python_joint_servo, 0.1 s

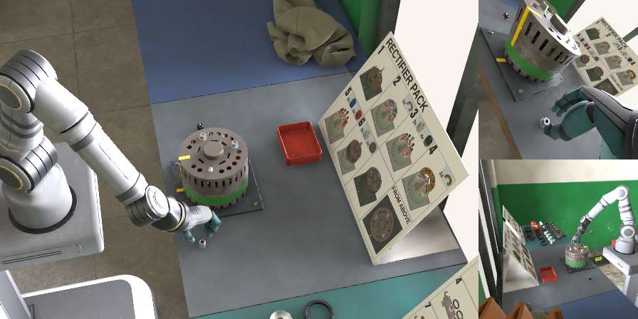R joints 38 10 -3 131 63 36 -111, 384 -154 40, 0 0 -100, 95 31 0, 25, tips 13 21 105, 19 58 105, 5 58 106. Torso joints 495. Base. Camera 315 -1001 1279, 12 64 -76, 98 -21 -2
arm.servo_j([0.662, 0.179, -0.054, 2.280, 1.100, 0.624, -1.941])
arm.gripper.move(0.025)
arm.move_thumb(0.013, 0.021, 0.105)
arm.move_index(0.019, 0.058, 0.105)
arm.move_middle(0.005, 0.058, 0.106)
torso.move(0.495)
base.move(0.000, 0.000, 0.000)

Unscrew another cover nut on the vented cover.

arm.servo_j([0.621, 0.029, -0.063, 2.306, 0.976, 0.583, -1.645])
arm.move_middle(0.005, 0.059, 0.106)
